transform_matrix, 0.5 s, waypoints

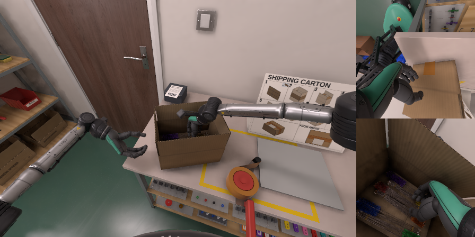R 501 -64 885, -28 7 -96, 94 20 -26, 24, tips 14 27 124, 21 66 126, 4 67 126, -13 68 122, -27 66 110. L 443 143 928, 16 -99 -3, 54 6 84, 36, tips 15 -21 124, 21 -72 125, 4 -72 125, -12 -73 122, -28 -74 109. Base. Head 0 45. Camera 91 0 1433, 69 0 -72, 0 -100 0
right matrix: -0.177 0.945 -0.276 0.501 0.976 0.205 0.074 -0.064 0.127 -0.256 -0.958 0.885; gripper: 0.024; thumb: 0.014 0.027 0.124; index: 0.021 0.066 0.126; middle: 0.004 0.067 0.126; ring: -0.013 0.068 0.122; little: -0.027 0.066 0.110
left matrix: 0.824 0.544 0.161 0.443 0.152 0.062 -0.986 0.143 -0.546 0.837 -0.031 0.928; gripper: 0.036; thumb: 0.015 -0.021 0.124; index: 0.021 -0.072 0.125; middle: 0.004 -0.072 0.125; ring: -0.012 -0.073 0.122; little: -0.028 -0.074 0.109
base: 0.000 0.000 0.000
head: 0.000 0.786

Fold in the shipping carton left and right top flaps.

right matrix: -0.178 0.944 -0.277 0.499 0.976 0.205 0.074 -0.063 0.127 -0.257 -0.958 0.968; thumb: 0.015 0.026 0.124; index: 0.021 0.067 0.126; ring: -0.013 0.067 0.122; little: -0.027 0.069 0.110
left matrix: 0.824 0.544 0.161 0.442 0.152 0.062 -0.986 0.143 -0.546 0.837 -0.031 0.928
